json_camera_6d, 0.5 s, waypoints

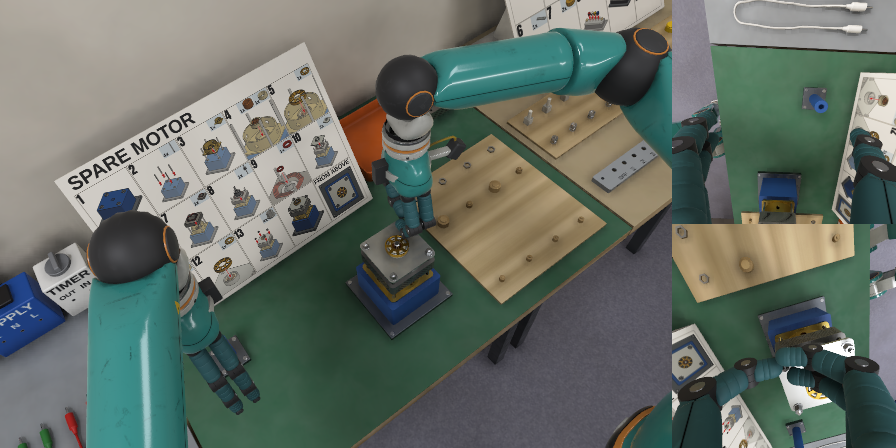R 101 -5 781, 9 64 76, 37 69 -62, 0, tips 0 -10 130, 12 1 127, -12 10 132. L -149 155 652, 11 56 82, -56 -64 52, 126, tips 0 76 146, 12 -74 147, -12 -74 147. Base. Camera 778, -11 -56 -82
{"right": {"position": [0.101, -0.005, 0.781], "rotation": [0.925, -0.336, 0.177, 0.370, 0.692, -0.621], "gripper": 0.000, "thumb": [0.000, -0.010, 0.130], "index": [0.012, 0.001, 0.127], "middle": [-0.012, 0.010, 0.132]}, "left": {"position": [-0.149, 0.155, 0.652], "rotation": [-0.819, 0.520, -0.242, -0.563, -0.645, 0.518], "gripper": 0.126, "thumb": [0.000, 0.076, 0.146], "index": [0.012, -0.074, 0.147], "middle": [-0.012, -0.074, 0.147]}, "base": [0.000, 0.000, 0.000]}

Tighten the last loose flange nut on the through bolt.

{"right": {"position": [0.102, -0.005, 0.781], "rotation": [0.926, -0.337, 0.172, 0.367, 0.692, -0.622], "gripper": 0.006, "thumb": [0.000, -0.013, 0.129], "index": [0.012, 0.010, 0.129], "middle": [-0.012, 0.012, 0.131]}, "left": {"position": [-0.149, 0.155, 0.652], "rotation": [-0.819, 0.520, -0.242, -0.563, -0.645, 0.517], "gripper": 0.126, "thumb": [0.000, 0.076, 0.146], "index": [0.012, -0.074, 0.147], "middle": [-0.012, -0.074, 0.147]}, "base": [0.000, 0.000, 0.000]}
